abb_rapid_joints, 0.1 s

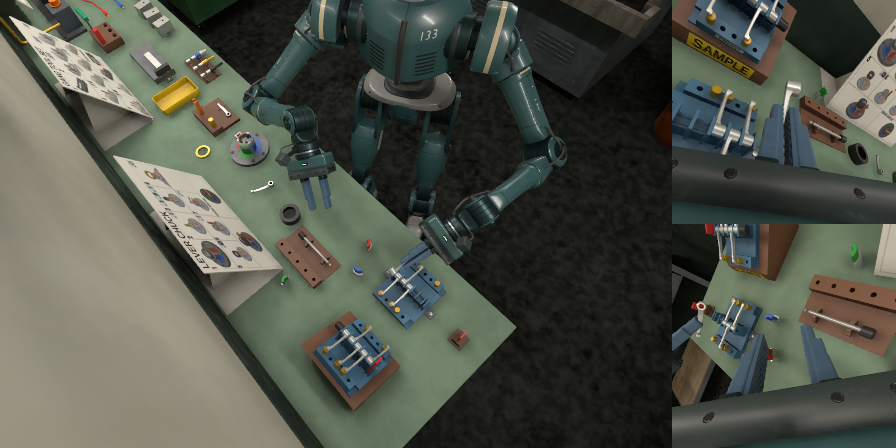R joints 51 32 -41 113 -136 77 54, 549 -87 174, 65 41 -64, 17 -90 -40, 34. L joints 41 41 -36 95 -107 41 9, 618 154 134, 67 -64 -37, -48 -76 44, 4. Torso joints 435. Base. Camera 977 170 1062, -39 -20 -90, -32 94 -7
T_ROB_R: MoveAbsJ [50.6,32.0,-40.6,113.3,-135.6,77.5,54.4], vmax, fine, tool0;
T_ROB_R: g_MoveTo 34.1;
T_ROB_L: MoveAbsJ [40.8,40.9,-35.8,94.6,-106.9,40.6,9.2], vmax, fine, tool0;
T_ROB_L: g_MoveTo 3.9;
Set_torso [434.7];
Set_base [0.0,0.0,0.0];

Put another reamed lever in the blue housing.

T_ROB_R: MoveAbsJ [47.9,39.1,-39.5,119.1,-134.3,82.4,55.3], vmax, fine, tool0;
T_ROB_L: MoveAbsJ [45.3,43.5,-37.7,89.2,-103.1,48.1,1.8], vmax, fine, tool0;
T_ROB_L: g_MoveTo 0.0;
Set_base [0.1,0.1,0.0];
